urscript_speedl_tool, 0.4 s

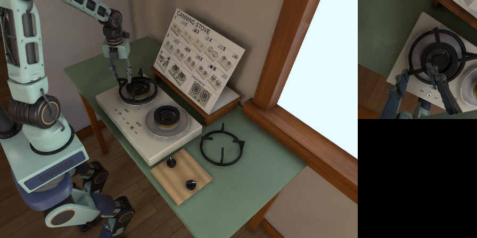R -246 745 905, 1 100 0, 99 -1 -11, 47. Base. Camera 895, 1 75 66, 100 -1 0

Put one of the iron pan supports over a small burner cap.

speedl(in_tool([-0.002, 0.000, 0.041, 0.03, 0.02, 0.00]), a=5)
rq_move(185)
set_base([0.000, 0.000, 0.000])
